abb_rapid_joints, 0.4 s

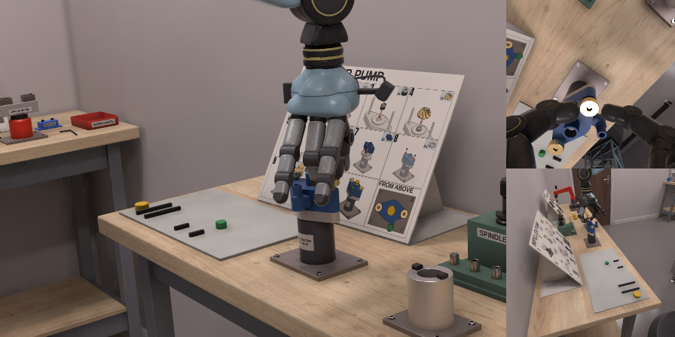R joints 69 73 59 76 116 -66 -51, 695 -499 997, 0 0 -100, -67 -75 0, 27, tips 0 -26 158, 30 125 157, 0 24 160, -30 125 157. Torso joints 677. Base. Camera 224 -1652 1334, 28 93 -24, 95 -31 -8
MoveAbsJ [69.0,73.0,59.5,76.2,116.0,-66.4,-51.3], vmax, fine, tool0;
g_MoveTo 26.6;
Set_thumb [0.0,-26.2,158.0];
Set_index [30.3,124.9,156.8];
Set_middle [0.0,23.8,160.1];
Set_ring [-30.3,124.6,156.8];
Set_torso [677.3];
Set_base [0.0,0.0,0.0];

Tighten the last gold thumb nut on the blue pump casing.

MoveAbsJ [69.7,74.3,61.7,76.1,113.8,-68.0,-71.1], vmax, fine, tool0;
g_MoveTo 27.3;
Set_thumb [0.0,-26.8,157.3];
Set_index [30.3,125.3,157.0];
Set_middle [0.0,24.0,160.2];
Set_ring [-30.3,123.8,157.6];
Set_base [0.1,0.0,0.0];
